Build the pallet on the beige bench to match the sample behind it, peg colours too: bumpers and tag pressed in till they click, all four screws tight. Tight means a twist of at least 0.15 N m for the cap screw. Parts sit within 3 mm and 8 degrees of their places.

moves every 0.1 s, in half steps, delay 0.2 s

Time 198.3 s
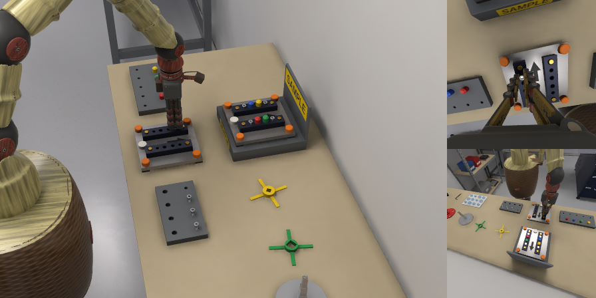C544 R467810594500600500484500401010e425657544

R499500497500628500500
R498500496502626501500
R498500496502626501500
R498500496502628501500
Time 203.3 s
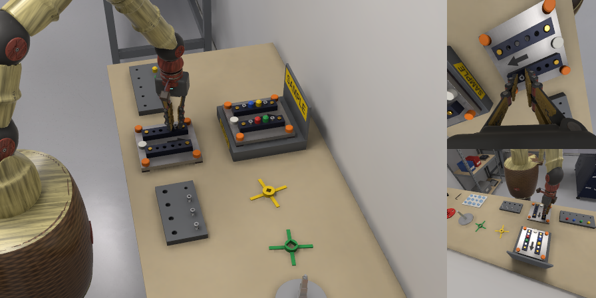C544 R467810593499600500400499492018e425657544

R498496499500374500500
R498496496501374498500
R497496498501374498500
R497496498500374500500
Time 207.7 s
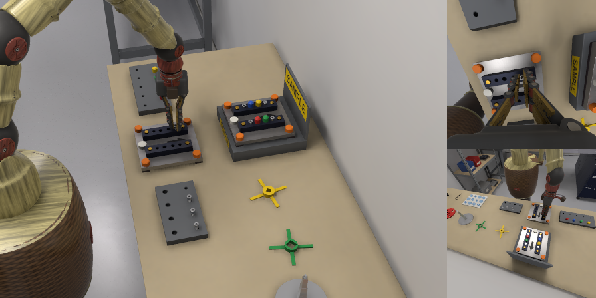C544 R466811593500600500599500487008e425658544

hold
hold
hold
R499498497500500500510
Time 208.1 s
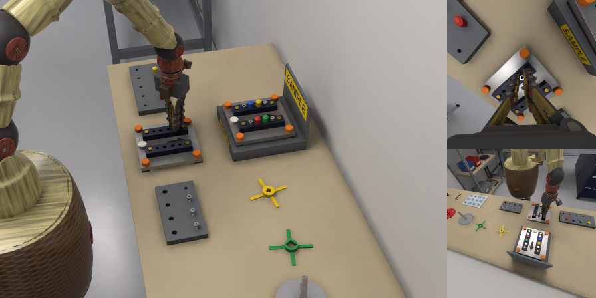C544 R466811593500600499589500455008e425658544

hold
hold
hold
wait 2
R497494498501472498500
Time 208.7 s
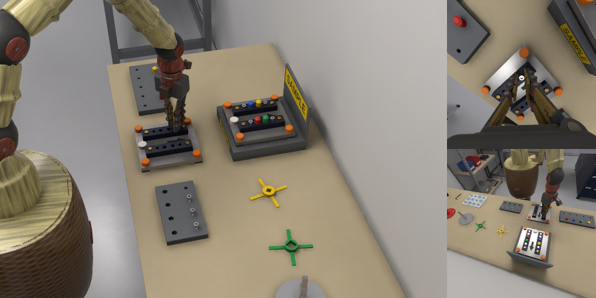C544 R467811593500600499589500454018e425658544

R498494496501426498500
R499492497500388500500
R499494497500374500500
R499496497500374500500
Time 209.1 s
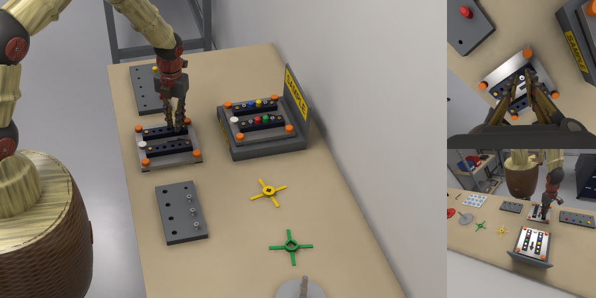C544 R466811593500600500599500486019e425657544

R498498496500374500500
R499496497500374500500
R499496497500374500500
R499496497498374499500
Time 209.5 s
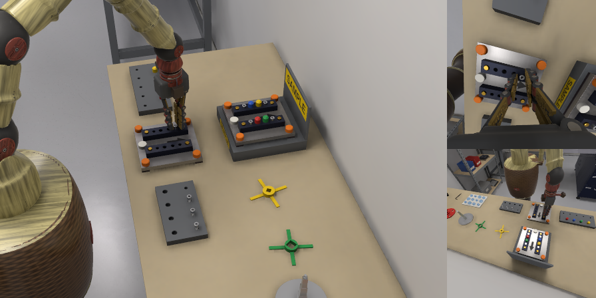C544 R466810593500600500573500569019e425657544

R501496498499374497500
R501496498500374500500
R499496497500374500500
R499496497500372500500
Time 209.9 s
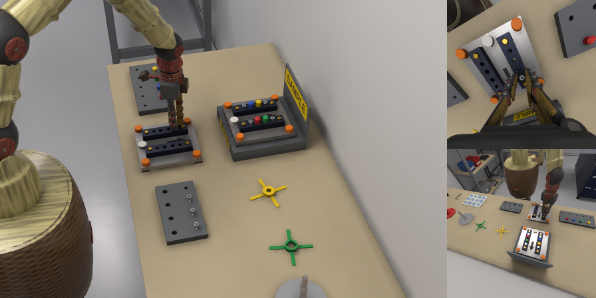C544 R467810593501600500492500600019e425657544

R498496499500372500500
R498496499500374500500
R498496499499374497500
R499496497499374497500
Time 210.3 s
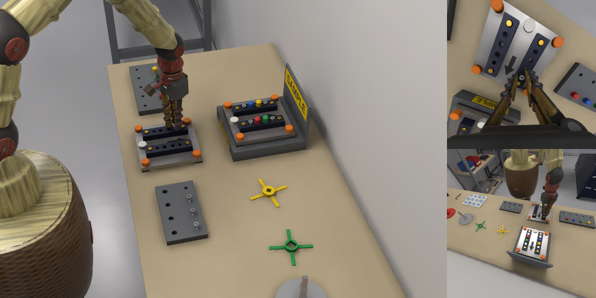C544 R467810593499600500417499556019e425657544

R498496499500374500500
R498496499500374500500
R498498499500374500500
R499498497498372499500
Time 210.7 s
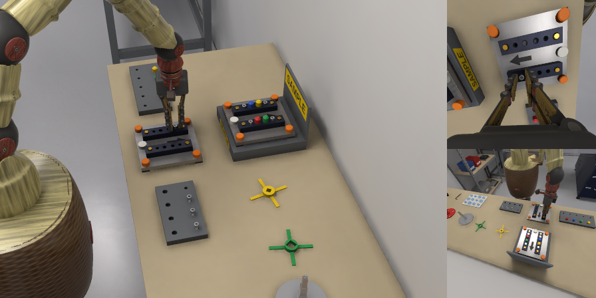C544 R467810593499600500404500470019e425657544

R499496497500372500500
R497496498501374498500
R497496498501374498500
R497496498500374500500
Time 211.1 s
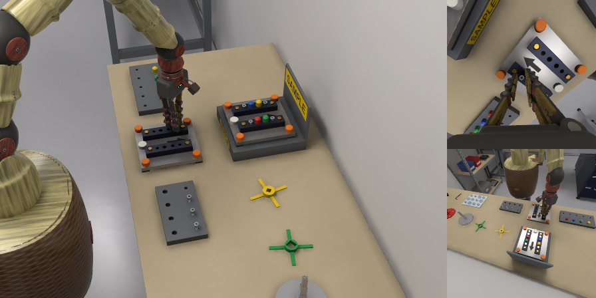C544 R467810593499600500464499407019e425657544

R498498499500374500500
R499498497500400500481
R498498496500448500500
hold
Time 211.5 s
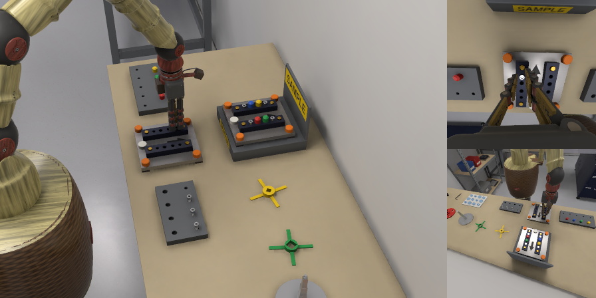C544 R466811594500600500549500413019e425658544

hold
R499496497501500498500
hold
hold
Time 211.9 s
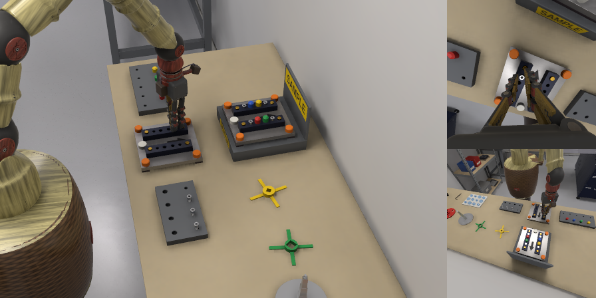C544 R466810593499600500560500420011e425658544

hold
hold
hold
R499496497500526500500
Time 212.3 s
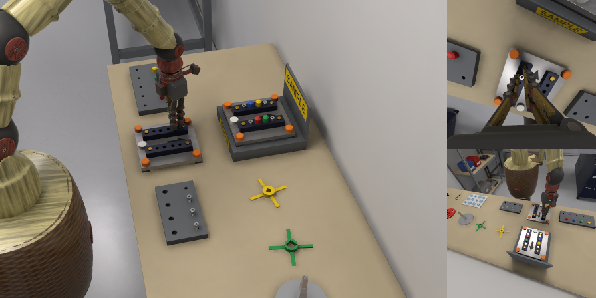C544 R466811593500600500560500420010e425658544

R499496497500574500500
R499496497500612500500
R499496497500624500500
R499496497500626500500
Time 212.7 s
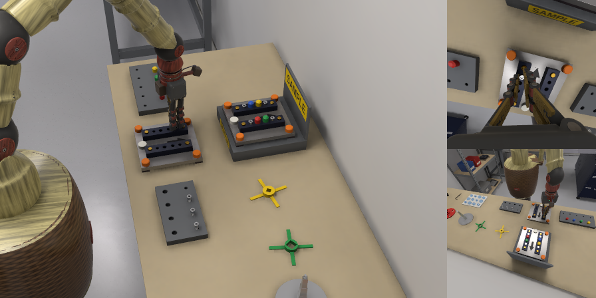C544 R466811594500600500531500405010e425658544

R499496497500626500500
R499496497502626501500
R500496496502626501500
R499496495502628501500
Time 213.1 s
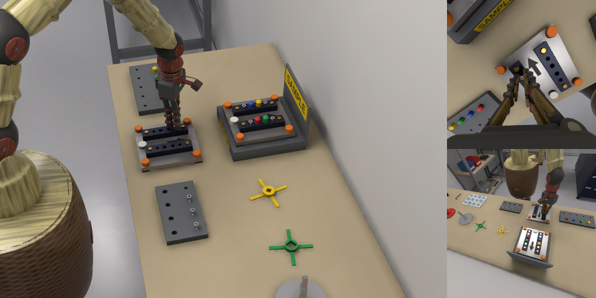C544 R467811594500600500445500416010e425658544

R498496496500628500500
R498496496499626502500
R498496496501626503500
R498496496502626501500
